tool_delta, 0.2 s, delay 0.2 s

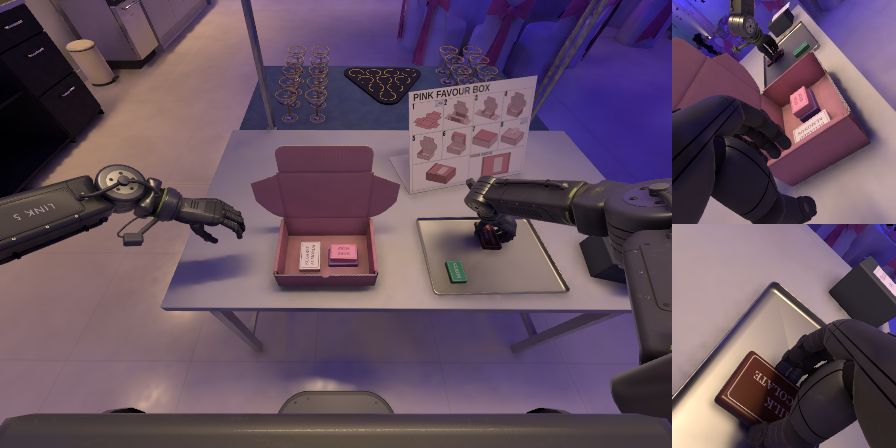R 435 613 432, 0 100 7, 100 0 -1, 45, tips 13 8 105, 18 65 105, 3 66 105, -11 66 102, -23 62 92. L -241 480 325, 17 98 3, -97 18 -17, 44, tips 13 -11 104, 17 -68 105, 4 -68 105, -10 -68 102, -23 -70 92. Base. Head 0 53. Camera 1415, 0 80 60, 100 0 0

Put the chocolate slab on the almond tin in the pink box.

R502500463500500501485t500519497i500489498m500494498r500497500l500499500 L500500500t500500500r500500500l500501500 B500500500
